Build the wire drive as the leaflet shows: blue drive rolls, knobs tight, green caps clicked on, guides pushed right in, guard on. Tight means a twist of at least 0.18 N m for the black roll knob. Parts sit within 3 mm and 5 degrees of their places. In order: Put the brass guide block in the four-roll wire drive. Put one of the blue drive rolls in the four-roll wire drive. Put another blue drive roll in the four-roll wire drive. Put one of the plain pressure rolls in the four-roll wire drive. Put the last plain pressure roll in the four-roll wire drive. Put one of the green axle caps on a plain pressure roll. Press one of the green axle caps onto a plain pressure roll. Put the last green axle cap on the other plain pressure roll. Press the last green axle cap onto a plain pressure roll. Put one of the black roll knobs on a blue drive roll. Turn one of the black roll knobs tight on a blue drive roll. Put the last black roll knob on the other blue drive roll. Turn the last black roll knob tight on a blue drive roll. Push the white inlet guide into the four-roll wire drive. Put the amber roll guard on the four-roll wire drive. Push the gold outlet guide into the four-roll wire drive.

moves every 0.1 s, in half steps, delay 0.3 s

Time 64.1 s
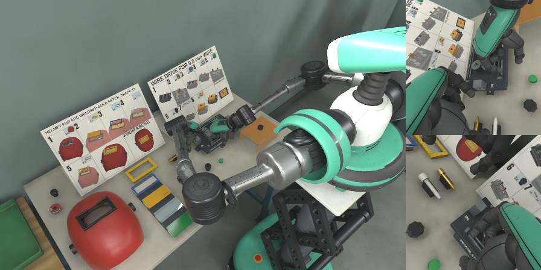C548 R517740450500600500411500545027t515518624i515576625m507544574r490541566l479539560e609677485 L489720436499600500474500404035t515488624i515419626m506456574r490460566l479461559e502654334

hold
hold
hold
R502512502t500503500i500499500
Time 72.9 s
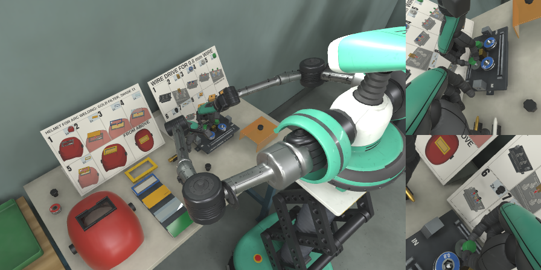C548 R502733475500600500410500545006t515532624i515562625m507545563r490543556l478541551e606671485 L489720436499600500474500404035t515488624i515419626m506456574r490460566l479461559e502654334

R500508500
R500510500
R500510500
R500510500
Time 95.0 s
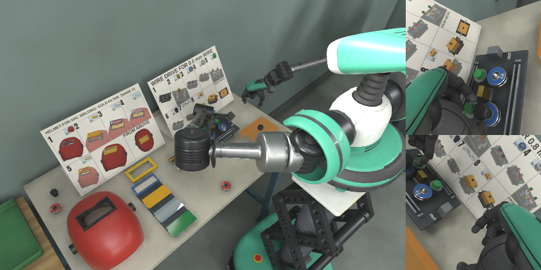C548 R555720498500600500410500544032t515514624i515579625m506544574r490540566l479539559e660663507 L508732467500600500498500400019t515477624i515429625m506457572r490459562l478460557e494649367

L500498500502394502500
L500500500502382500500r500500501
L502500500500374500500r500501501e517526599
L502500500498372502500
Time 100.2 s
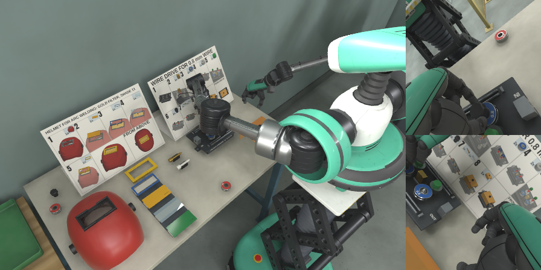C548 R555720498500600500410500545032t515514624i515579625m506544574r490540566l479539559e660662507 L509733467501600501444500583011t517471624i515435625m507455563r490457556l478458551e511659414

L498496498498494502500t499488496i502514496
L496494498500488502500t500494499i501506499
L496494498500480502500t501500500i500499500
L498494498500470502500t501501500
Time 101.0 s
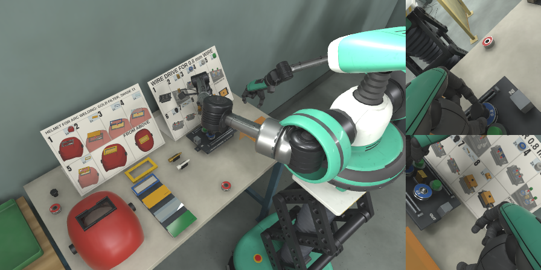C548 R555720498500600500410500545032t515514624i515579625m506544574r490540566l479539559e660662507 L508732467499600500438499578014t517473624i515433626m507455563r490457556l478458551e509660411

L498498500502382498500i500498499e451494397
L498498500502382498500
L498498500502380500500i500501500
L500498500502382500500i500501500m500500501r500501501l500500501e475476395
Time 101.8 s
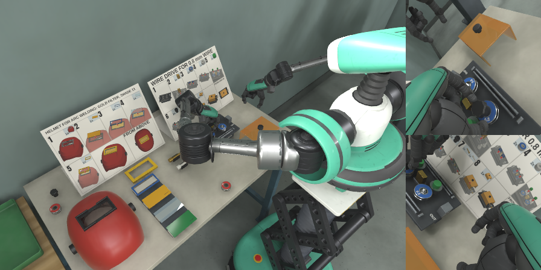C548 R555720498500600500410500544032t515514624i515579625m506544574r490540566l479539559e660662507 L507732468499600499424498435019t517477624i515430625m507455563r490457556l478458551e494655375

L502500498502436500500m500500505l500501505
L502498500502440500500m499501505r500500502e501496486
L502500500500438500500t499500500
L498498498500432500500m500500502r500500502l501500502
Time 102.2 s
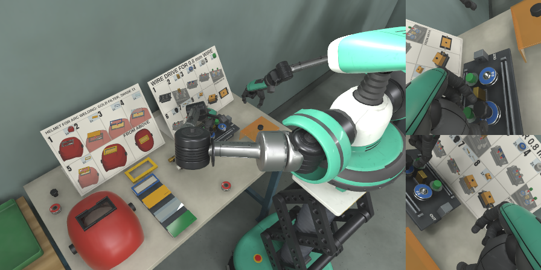C548 R555720498500600500410500545032t515514624i515579625m506544574r490540566l479539559e660662507 L507732468499600500472500404019t516477624i515430625m507456569r490459560l478460554e494647369

L500502498500428500500r500500502l501500502
L498498500502422502500m500500501r500500502
L500498502502406502500m500500501r500500502
L500500502500390502500e502526562
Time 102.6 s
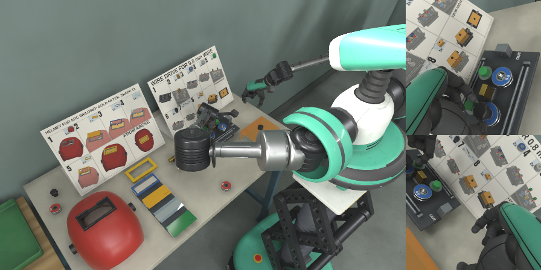C548 R555720498500600500410500544032t515514624i515579625m506544574r490540566l479539559e660661507 L507732467500600500516500401019t515477624i516429625m506457573r490459562l478461558e494651367

L502500500500382500500
L502500500500380502500r500501501e517524599
L502496500498380502500
L502498498498380500500r500501501
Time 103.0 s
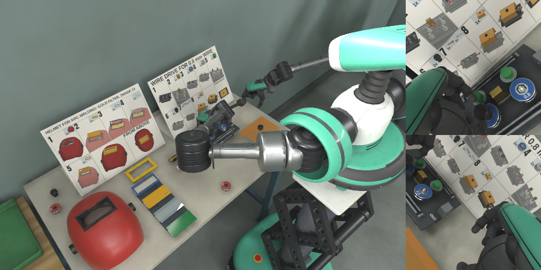C548 R555721498500600500410500545032t515514624i515579625m506544574r490540566l479539559e660662507 L507732467500600501575500434019t515477624i516429625m506457574r490459565l479461559e495657377

L504500498498380500500e538534588
L502500498498380500500
L504502500496380498500e543518575
L504502498496392498500e536494566
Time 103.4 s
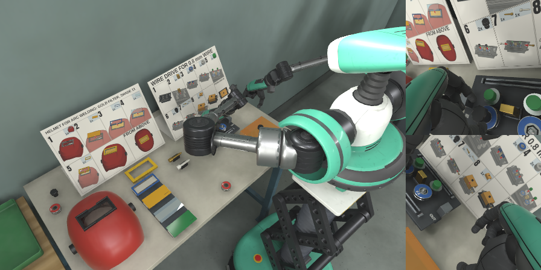C548 R555720498500600500410500545032t515514624i515579625m506544574r490540566l479539559e660662507 L507732467500600502599500511020t515478624i516429625m506457574r490460566l479461559e501663395

L504498500498432500500
hold
hold
hold
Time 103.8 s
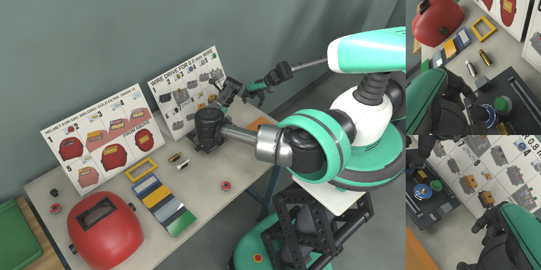C548 R555720498500600500410500545032t515514624i515579625m506544574r490540566l479539559e660662507 L508732467499600501563500578019t515477624i516429625m506457574r490460566l479461559e507664408

L502500500500504498500t500497500i499502500e500490504
L504504502498506498500t500495500i500508500e500484504
L502502502498510498500i500504500e500482506
L502502500498512500500t500496500i500504500
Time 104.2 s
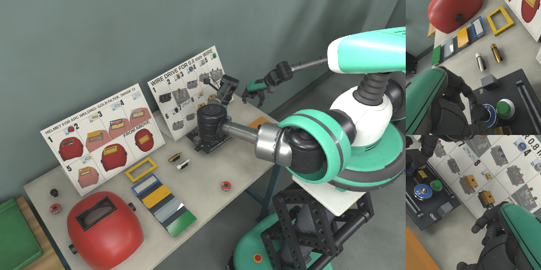C548 R555720498500600500410500544032t515514624i515579625m506544574r490540566l479539559e660662507 L508732467499600501559500581019t515477624i516429625m506457574r490460566l479461559e508663408

L500498500500518500500t500499500
L500500498502530500500t501493498i501508498m500500498r500500499l500500499
L498500498502562498500t501488496i502514496m500500497r500500497l501500497e478476473
L498500500500594500500t500486496i502515496m500500497
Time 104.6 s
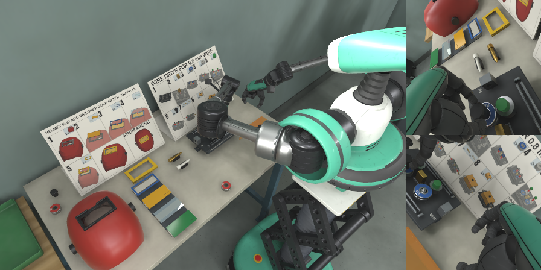C548 R555720498500600500410500545032t515514624i515579625m506544574r490540566l479539559e660662507 L508733467500600499565501576013t515473625i515433625m506457574r490460566l479461559e507661408

L498498500500612500500t500485496i502514496m500500497r500500497l501499497
L498498500500616500500m500500497r500500497l501500497
L498498500502616498500m500500497l500500498
L496498500502616498500m500500497r500500497l500500498
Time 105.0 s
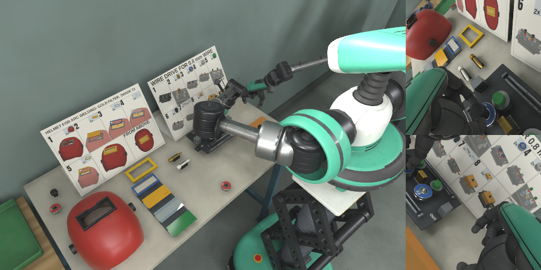C548 R555720498500600500410500544032t515514624i515579625m506544574r490540566l479539559e660662507 L508733467500600499593500536011t516472624i515436625m507457571r490460563l479461557e502656400

L496498500502616500500e476474407
L498498502502616500500m500500497r500499497l500499498
L498498502500616498500
L498500502500610498500m500500497l500499498e494480438
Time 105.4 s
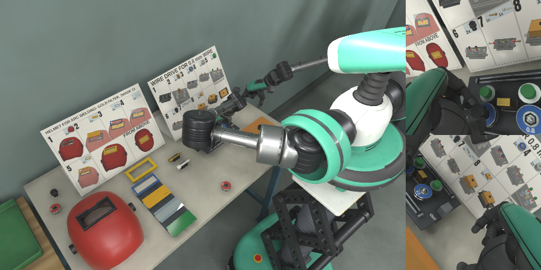C548 R555720498500600500410500544032t515514624i515579625m506544574r490540566l479539559e660662507 L508733467501600499590499456011t516472624i515436625m507456567r490460560l479460554e496651382

L498498500502590498500
Re498500500 L498498500502568498500m500499498r500499499l500499499e501472488
L498500502502554498500
L498500502502550498500
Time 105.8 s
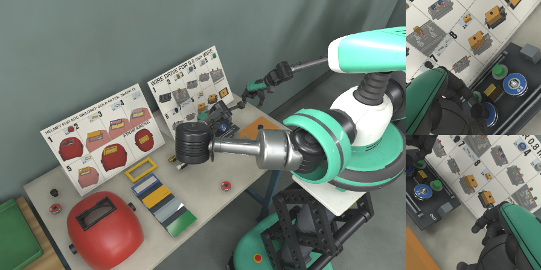C548 R555720498500600500410500545032t515514624i515579625m506544574r490540566l479539559e660662507 L508733467500600499532499405011t516472624i515436625m507456564r490459557l478459552e494646371

L496498502500548498500t499486496r499499499e499492508
L496498502500550500500e498526498
L498498502500552500500
L498500502500554498500e498560494
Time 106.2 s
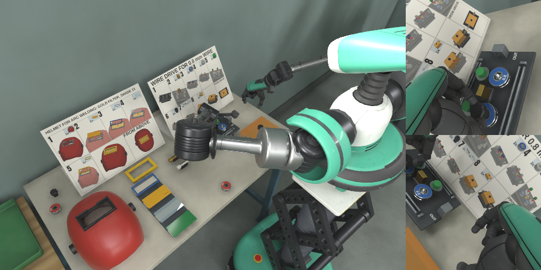C548 R555720498500600500410500545032t515514624i515579625m506544574r490540566l479539559e660662507 L508733467500600500493500400011t516472624i515436625m507455563r490458557l478459551e494642372

L498498502500556498500e502564498
L496498500500576498500
L498500500500600498500
L500500502500614498500
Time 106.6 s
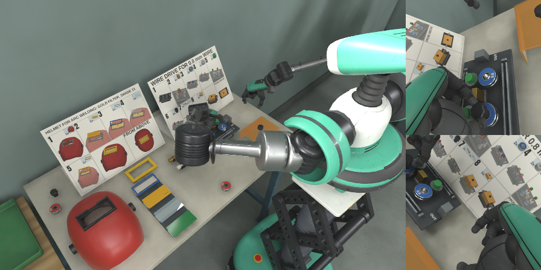C548 R555720498500600500410500544032t515514624i515579625m506544574r490540566l479539559e660662507 L508733468500600499458499409011t516472624i515436625m507455563r490458556l478458551e494653370

L500498502500618498500
L500498500500618498500
L500498500498618498500
L500498500498618500500e549498609
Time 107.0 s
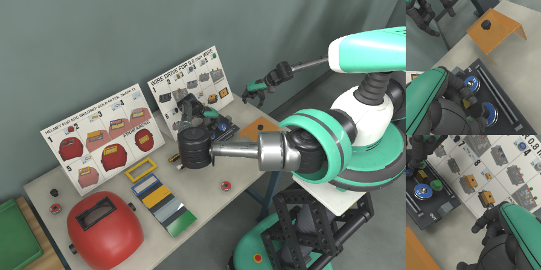C548 R555720498500600500410500545032t515514624i515579625m506544574r490540566l479539559e660662507 L508733468499600500410499457011t516471624i515435625m507455563r490458556l478458551e497661385

L502498498498618500500t498487496i503516495r500499500
L500498498498618500500e550486585
L500498498496612500500
L500496498496576502500
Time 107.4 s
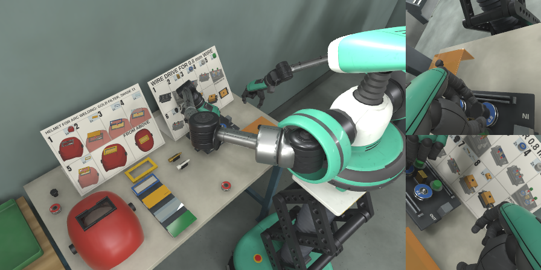C548 R555720498500600500410500545032t515514624i515579625m506544574r490540566l479539559e660662507 L508733468500600501407500538011t516471624i515435625m507455563r490458556l478458551e506662405

L500496498498532502500
hold
hold
L500498500498500500500
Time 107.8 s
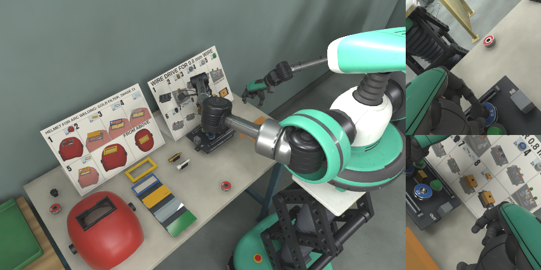C548 R555720498500600500410500544032t515514624i515579625m506544574r490540566l479539559e660662507 L508733467501600500448500585011t515471624i516435625m507455563r490457556l478458551e511660413

hold
L500496500500498500500t500492498i501508498
L498494498502494502500t500499500i500501500
L496494498502486502500t500501500i500499500
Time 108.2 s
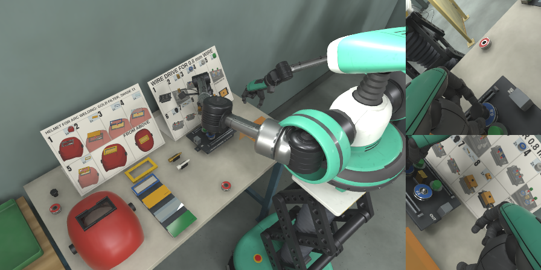C548 R555720498500600500410500545032t515514624i515579625m506544574r490540566l479539559e660662507 L508733467500600500448501586011t515471624i516435625m507455563r490457556l478458551e512660414

L498496498500478502500t500502500i500499500
L498498500500456500500t500502500i500499500
L500500502500418500500t500503500i500498500e473502460
L498500500502388500500
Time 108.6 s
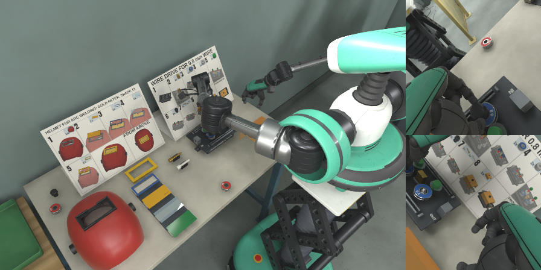C548 R555720498500600500410500545032t515514624i515579625m506544574r490540566l479539559e660662507 L508732467500600501443499582013t514473624i515433626m507455563r490457556l478458551e510660412

L498500500502376500500i500499499
L498500500502374500500e449496391
L498498500502372500500
L500498500502374498500i501500500e464482380
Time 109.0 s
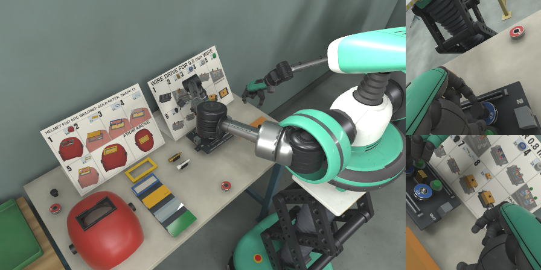C548 R555720498500600500410500545032t515514624i515579625m506544574r490540566l479539559e660662507 L508732468499600500406499535017t514476624i515430626m507455563r490457556l478458551e503661400

L500500498504376498500i501501500
L500500500504386500500
L502498500504408500500i500501500m500500502r500501501l500501501e492464436
L502498500502426500500i499500500m500501504r500501502l500501503
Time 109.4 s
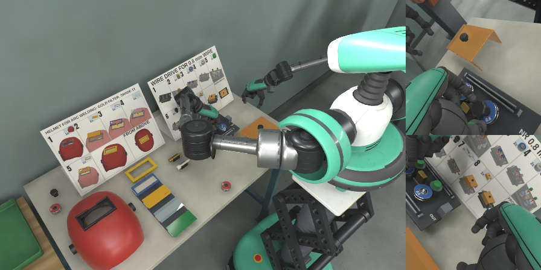C548 R555720498500600500410500545032t515514624i515579625m506544574r490540566l479539559e660662507 L507732468499600499413499450018t514476624i516430625m507455563r490457556l478458551e495658378

L500498500502434500500t501501500m500501507r500502506
L502502498502436500500m500501507l501502503
L502500498502438500500i500499500m499500506l501501505e499488486
L504500500500438500500m499500504r500500502e501520484
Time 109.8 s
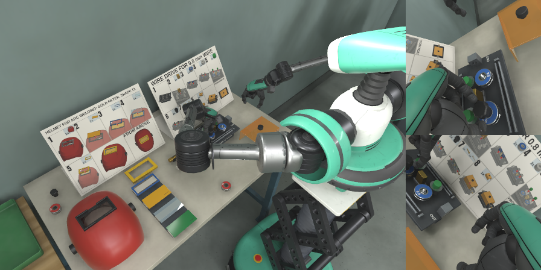C548 R555720498500600500410500545032t515514624i515579625m506544574r490540566l479539559e660662507 L507732468499600500460499408018t514476624i516430625m507456566r490458558l478459553e494651369

L502500500500438500500r500500502l500500503e503544482
L496496500502446500500r500500502l500500502
L496500500502468500500r500500502
L498498500500488502500m500500501r500500502
